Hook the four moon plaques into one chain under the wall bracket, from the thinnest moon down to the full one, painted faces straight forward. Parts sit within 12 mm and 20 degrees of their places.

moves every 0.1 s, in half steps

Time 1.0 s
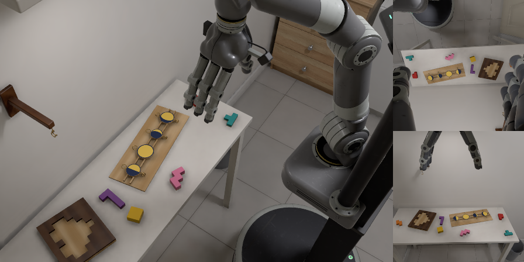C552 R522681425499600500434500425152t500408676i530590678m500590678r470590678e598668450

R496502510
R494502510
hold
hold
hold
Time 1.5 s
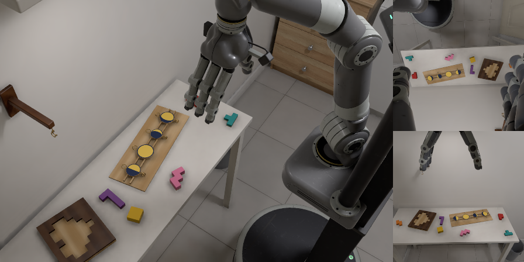C552 R521681426500600500434500425152t500408676i530590678m500590678r470590678e598668450

hold
hold
hold
hold
R496512508t500501500i500499500m500499500r500499500 B500500500
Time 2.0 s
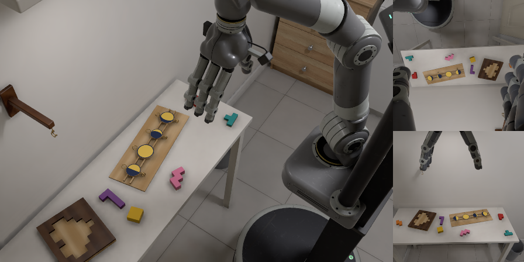C552 R521681426500600500434500425152t500408676i530590678m500590678r470590678e598668450

R492526518t500504502i500498501m500498501r500498501
R486544530t500503500i500497500m500497500r500497500
R480560538500498500500t500504502i500498501m500498501r500498501
R475570548t500512504i500494502m500494502r500494502
R471578554500496502500t500504499i500495499m500495499r500495499
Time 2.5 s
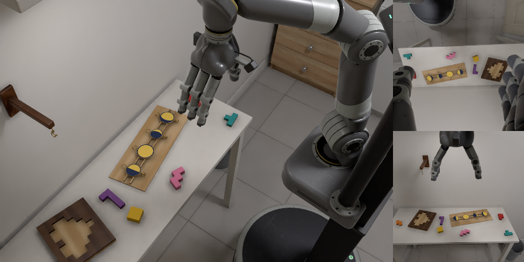C552 R516697436500600500435500424146t500416679i530585680m500585680r470585680e603666453

R471580556500496502500t500507498i500491499m500491499r500491499
R471580558500496502500t500504496i500493498m500493498r500493498
R471580560500494500500t500506498i500492499m500492499r500492499
R469578564500494500500t500506499i500494500m500494500r500494500
R467576564500494502500t500507500i500495500m500495500r500495500
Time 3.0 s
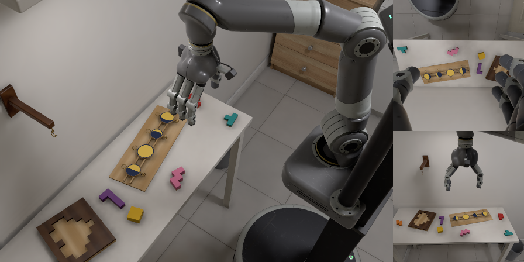C552 R507720453501600499439500421125t500424676i530573678m500573678r470573678e603666456

R467578560500494502500t500507500i500492500m500492500r500492500
R469576560502492502500t500508500i500496500m500496500r500496500
R469576564502492502500t500507500i500493500m500493500r500493500
R471576566500494502500t500507500
R473578566500494502500t500507500i500492500m500492500r500492500
